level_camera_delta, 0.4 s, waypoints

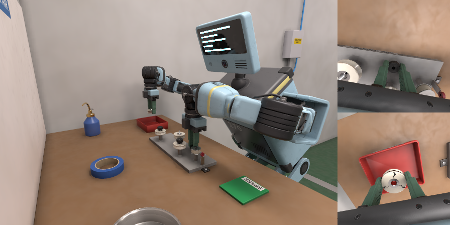R -101 276 1088, 0 100 -1, 42 -1 -91, 48. L 90 335 743, 0 100 0, 41 0 -91, 24. Base. Camera 1223, -1 26 97, 100 3 0

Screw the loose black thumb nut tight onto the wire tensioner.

R500500500500500500495 L499474499500499500495 B500500500
